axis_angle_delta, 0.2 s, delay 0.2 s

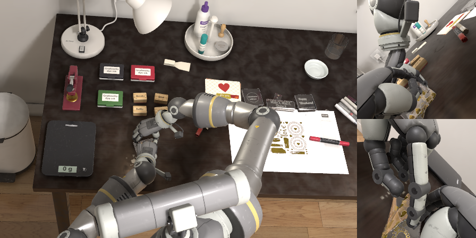R 586 -339 772, -2 3 -100, 59 81 1, 39, tips 13 13 104, 18 65 105, 3 65 105, -10 65 103, -23 67 92. L 530 -299 802, 19 -24 -95, -59 75 -31, 0, tips 27 -66 79, 24 -92 102, 4 -34 54, -8 -32 50, -18 -32 46. Camera -20 426 2360, 31 -48 -82, -72 -68 12

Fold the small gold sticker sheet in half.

right position: -0.1 0.0 -0.5; rotation: -0.09 0.96 0.27 0.4; gripper: 4.1; thumb: 0.0 -0.1 0.0; index: 0.0 0.0 0.0; middle: -0.1 0.2 0.1; ring: 0.0 0.0 0.0; little: 0.0 0.0 0.0
left position: -0.4 0.6 -1.3; thumb: 0.0 0.0 0.0; index: 0.0 0.1 0.1; middle: 0.0 0.0 0.0; ring: 0.0 0.0 0.0; little: 0.0 0.1 0.1
